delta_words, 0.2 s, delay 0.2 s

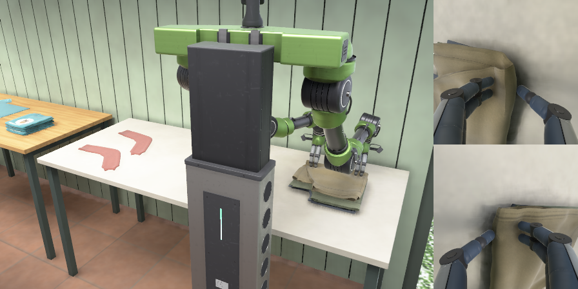R 628 810 1558, -17 93 -32, -25 -35 -90, 38, tips 0 -27 145, 12 28 146, -12 28 146. L 454 812 1651, -17 93 -32, 41 36 84, 38, tips 0 27 145, 12 -28 146, -12 -29 147. Base. Camera 856, -1 39 92, 100 2 0

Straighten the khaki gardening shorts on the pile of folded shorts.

R left 1 up 2 near 6 close 12t500506501i500494500m500493500 L left 3 up 2 near 6 close 38t500472490i500523494m500524493 B500500500
